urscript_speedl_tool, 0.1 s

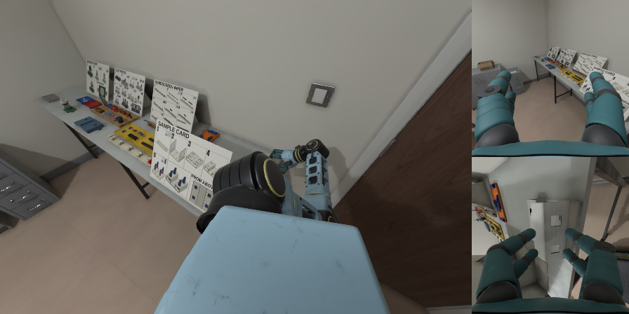R 184 560 536, -58 72 38, 60 69 -40, 42, tips 19 -29 131, 19 29 131, -19 29 131, -19 -29 131. L -421 124 -150, -48 7 88, 88 6 47, 112, tips 19 66 131, 19 -66 131, -19 -66 131, -19 66 131. Base. Head -80 44. Camera 641, 0 70 72, 100 0 0

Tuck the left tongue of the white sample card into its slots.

speedl(in_tool([-0.001, 0.013, 0.018, -0.20, 0.02, -0.02]), a=5) # right
rq_move(158) # right
set_thumb([0.000, 0.000, 0.000]) # right
set_index([0.000, 0.000, 0.000]) # right
set_middle([0.000, 0.000, 0.000]) # right
set_ring([0.000, 0.000, 0.000]) # right
speedl(in_tool([0.000, 0.000, 0.000, 0.00, 0.00, 0.00]), a=5) # left
rq_move(0) # left
set_thumb([0.000, 0.000, 0.000]) # left
set_index([0.000, 0.000, 0.000]) # left
set_middle([0.000, 0.000, 0.000]) # left
set_ring([0.000, 0.000, 0.000]) # left
set_base([0.000, 0.000, 0.00])
set_head([0.00, 0.00])
